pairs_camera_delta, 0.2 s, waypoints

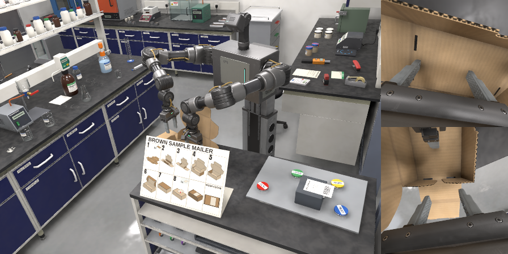R -112 9 1877, 13 88 45, -60 43 -67, 60. L 21 128 1820, 9 84 54, -69 -34 64, 99. Base. Camera 1995, -9 -84 -54

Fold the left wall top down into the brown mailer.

R: position x=-22 y=-4 z=+10 rotation rx=-5.7 ry=-4.5 rz=-6.0 grip=-2 | L: position x=+1 y=+6 z=+3 rotation rx=+0.1 ry=+0.0 rz=-0.2 grip=+1 | base forward=+0 left=+0 turn_left=+0.0
